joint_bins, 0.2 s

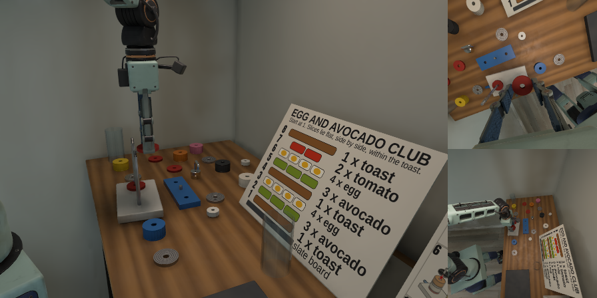R joints -30 15 -9 110 3 55 49, 429 161 204, 0 0 -100, -49 -87 0, 50. Torso joints 405. Base. Camera 9 -483 452, 68 65 -34, 69 -73 1

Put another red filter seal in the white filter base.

119 127 132 127 127 130 142 70 128 128 128 128
